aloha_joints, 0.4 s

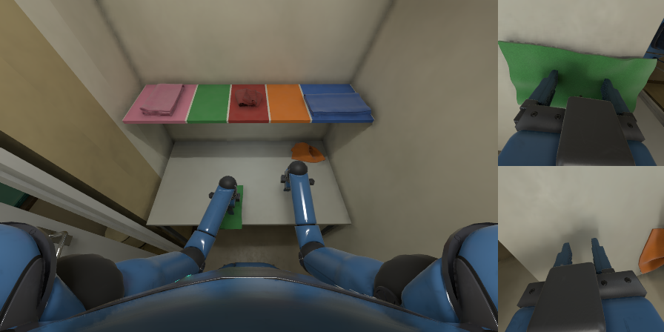R joints -2 9 95 -1 -92 -83, 537 -200 914, 21 -1 -98, 97 -9 21, 40. L joints -18 7 85 0 -92 -76, 460 91 839, 0 -1 -100, -100 8 0, 85. Torso joints 780. Base. Head 0 54. Camera 103 0 1696, 58 0 -81, 0 -100 0
[-0.315, 0.122, 1.483, 0.005, -1.602, -1.334, 0.90, -0.040, 0.157, 1.660, -0.014, -1.603, -1.443, 0.42, 0.780, 0.000, 0.000, 0.000, 0.001, 0.948]

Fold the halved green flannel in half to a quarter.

[-0.326, 0.075, 1.587, -0.010, -1.618, -1.299, 0.83, -0.040, 0.155, 1.663, -0.014, -1.604, -1.443, 0.42, 0.780, 0.000, 0.000, 0.000, 0.000, 0.947]
